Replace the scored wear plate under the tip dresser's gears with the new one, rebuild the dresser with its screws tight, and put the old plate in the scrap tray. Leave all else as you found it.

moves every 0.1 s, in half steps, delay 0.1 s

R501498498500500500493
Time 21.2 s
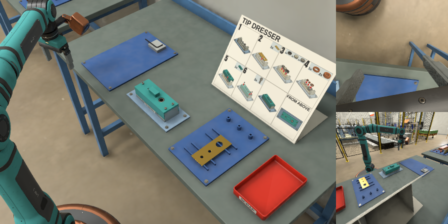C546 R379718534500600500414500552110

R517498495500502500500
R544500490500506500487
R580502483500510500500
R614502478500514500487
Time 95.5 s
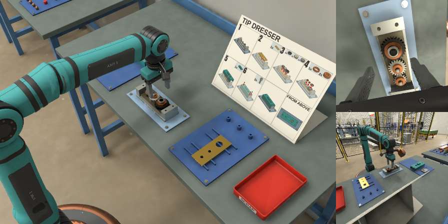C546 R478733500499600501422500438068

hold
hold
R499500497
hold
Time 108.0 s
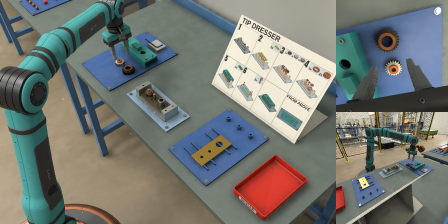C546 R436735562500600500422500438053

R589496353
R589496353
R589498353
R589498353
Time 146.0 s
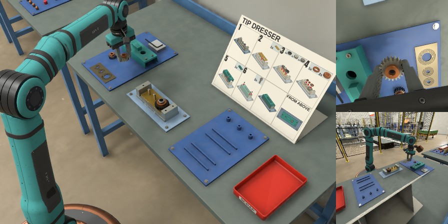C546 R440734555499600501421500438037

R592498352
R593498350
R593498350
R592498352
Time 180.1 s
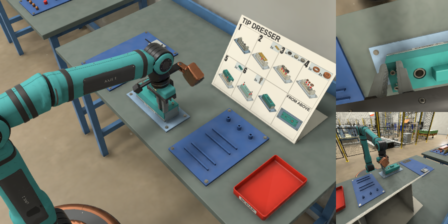C546 R481738484500600500438500578017

hold
hold
R498498499
hold
R496498499500500500496
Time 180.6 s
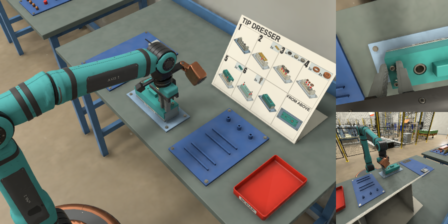C546 R483738485500600499438500578017

R491498490
R487498483
R498498487
R516498497
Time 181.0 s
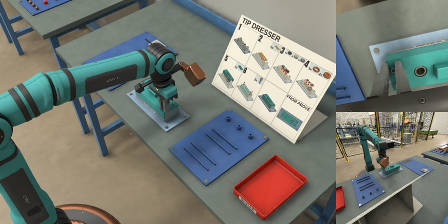C546 R482738483500600500438500578013

R525498513
R523498525
R505498521
R483498511
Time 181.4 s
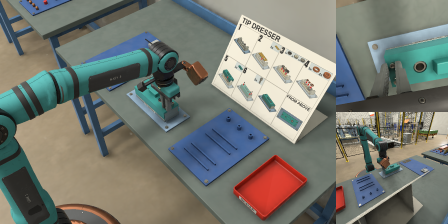C546 R484738486499600500438500578013

R467496491501500498500
R466496475
R482496473
R503498480
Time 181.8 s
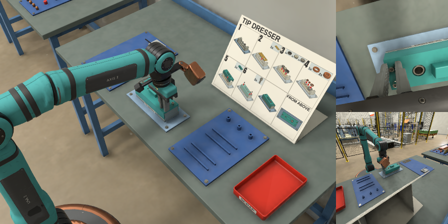C546 R481738484500600500438501578013

R524498498
R533498516
R523498525
R507498524
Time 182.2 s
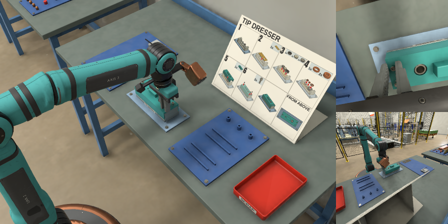C546 R483738485499600500437500578013

R482498509
R465498490
R468498476
R480496472
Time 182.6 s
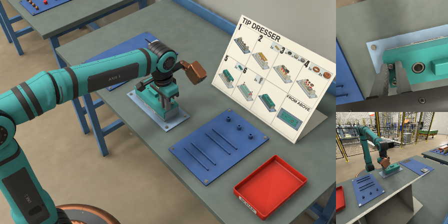C546 R483738485500600500438501578014

R503498480
R525498496
R530498517
R527498526
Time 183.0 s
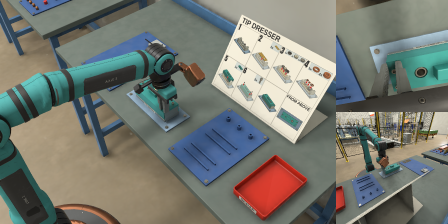C546 R482738484500600500437500578014

R510498514
R490498499501502498503
R482498490
R484496490
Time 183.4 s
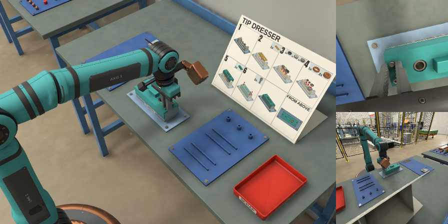C546 R484738485500600500438500578016

hold
hold
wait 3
R491498490500500500497
R487498483
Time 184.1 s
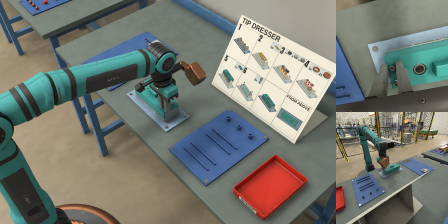C546 R483738485500600500438500579016

R500498487
R518498498
R524498515
R520498526
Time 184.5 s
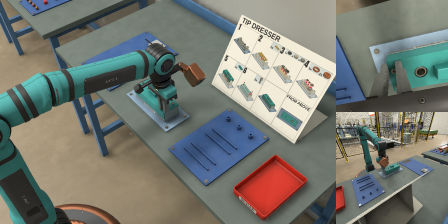C546 R482738483500600500438500578014

R501498522
R478498507
R467496484
R469496472
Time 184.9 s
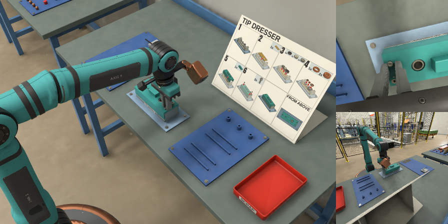C546 R484738486500600500438500579014

R485496482
R505498498
R514498507500500500503
hold
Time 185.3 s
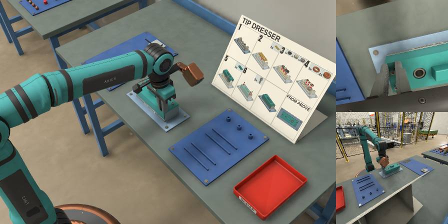C546 R481738484500600500438500579013

R504498501
hold
hold
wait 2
R491498490500500500497
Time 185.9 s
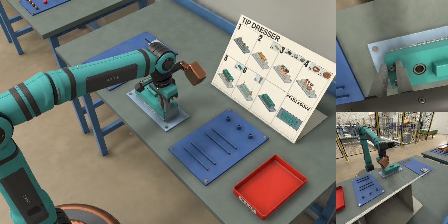C546 R483738485500600500438500579016

R487498483
R498498487
R516498497
R525498513
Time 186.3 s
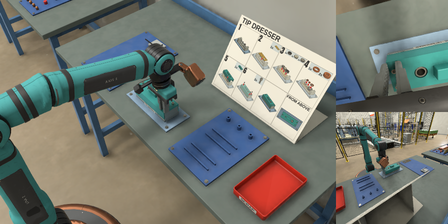C546 R482738483500600500438500578014

R524498523
R507498522
R487498514
R468496495
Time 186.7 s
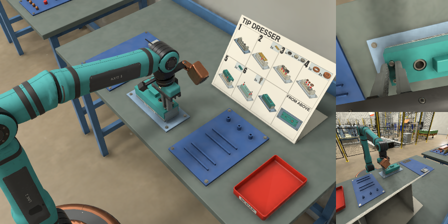C546 R485738486500600500438500579013

R466496477
R476496471
R494496475
R520498492
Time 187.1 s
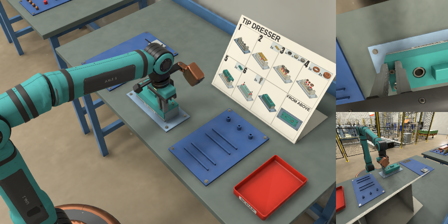C546 R481738483500600500438500579013

R534498512
R529498525
R516500527
R490498516
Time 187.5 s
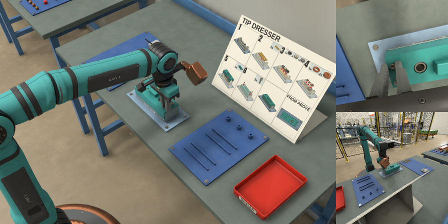C546 R484738485500600500438500578013

R471496498
R466496482
R471496473
R487496483
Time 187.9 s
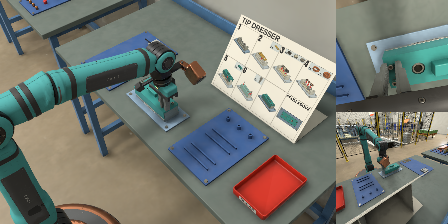C546 R482738485501600500438501578013

R507498498
R514498507499500502503
R512500508
hold
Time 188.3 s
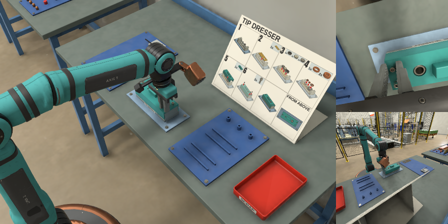C546 R482738484500600500438500578016

hold
hold
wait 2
R498496499500524500484
R498496499500550500500
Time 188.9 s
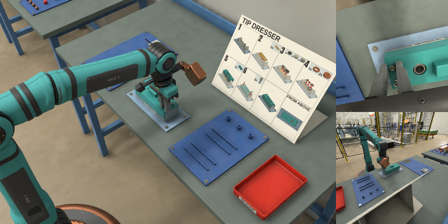C546 R483738485500600500438500578016

R498496499500588500500
R498496499500618500500
R498496499500636500500
R499496497500646500500
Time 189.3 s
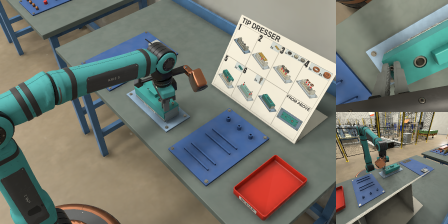C546 R483738485500600500472500596008

R499496497498648499500
R499498497498648499500
R499498497498618499500
R498498499498574499510
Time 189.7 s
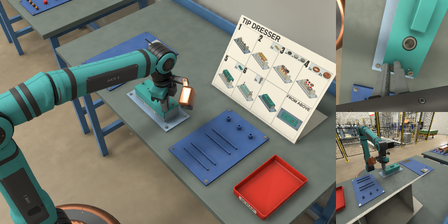C546 R483738485500600501548500587009

R498498499499534502507
hold
hold
R498496499500500500500
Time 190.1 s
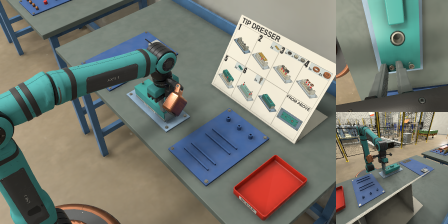C546 R483738485500600500574500568016

hold
hold
hold
R498476499500498500500
R498456499500490500500
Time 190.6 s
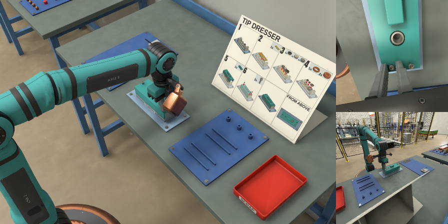C546 R483738485500600500574500568016

R502454501500452500500
R505468504500410500503
R508486507500376500500
R510494508500360500500
